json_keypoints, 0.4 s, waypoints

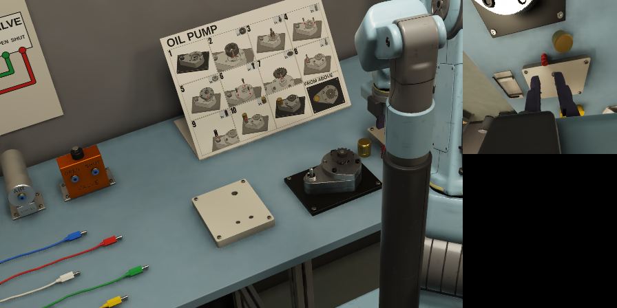R 449 -153 88, 0 0 -100, 100 0 0, 22. Camera -518 540 972, 75 -25 -61, -40 -91 -12
{"arm": {"points": [448.9, -152.0, 208.3, 428.4, -152.6, 88.2, 470.0, -152.4, 88.3]}}

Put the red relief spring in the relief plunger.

{"arm": {"points": [450.9, -151.8, 150.9, 430.5, -152.2, 30.8, 472.1, -152.1, 30.9]}}
